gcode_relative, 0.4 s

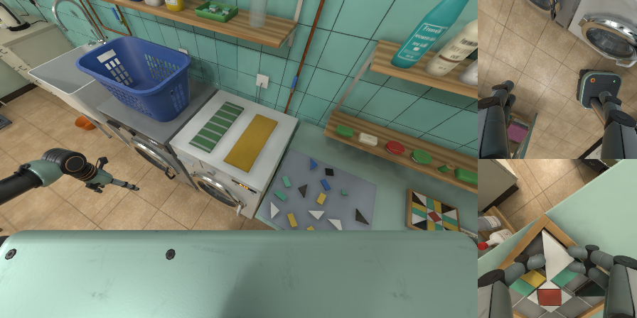R -43 -744 23, 0 0 -100, 86 52 0, 28, tips 0 -24 130, 12 22 130, -12 21 130. L 345 511 158, 0 0 -100, 0 -100 0, 126, tips 0 75 145, 12 -74 147, -12 -74 147. Base. Camera 117 0 801, 50 0 -87, 0 -100 0

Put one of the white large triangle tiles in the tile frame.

T1 G91 G1 X0.2 Y-0.2 Z-0.3 A0.0 B0.0 C0.0 S34.9
T1 M100 (thumb) 0.0 -6.8 0.8
T1 M100 (index) 0.0 5.9 0.9
T1 M100 (middle) 0.0 6.7 0.9
